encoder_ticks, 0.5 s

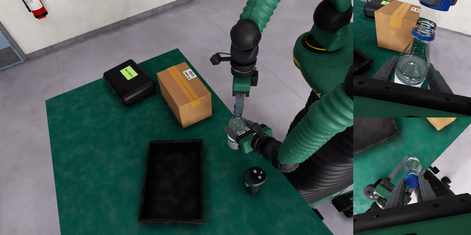R joints 13 21 31 112 -14 50 -123, 443 -107 1077, 0 0 -100, -53 -85 0, 30. L joints -6 60 8 111 100 57 9, 445 -118 947, 8 -90 -43, -100 -9 0, 64. Torso joints 731. Camera 746 350 1696, -12 -62 -77, -93 35 -14
2195,2287,2401,3322,1893,2622,649,30,1984,2726,2134,3315,3182,2692,2147,64,731

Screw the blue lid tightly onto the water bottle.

2192,2294,2398,3328,1886,2609,654,0,1983,2727,2134,3313,3181,2691,2149,56,731
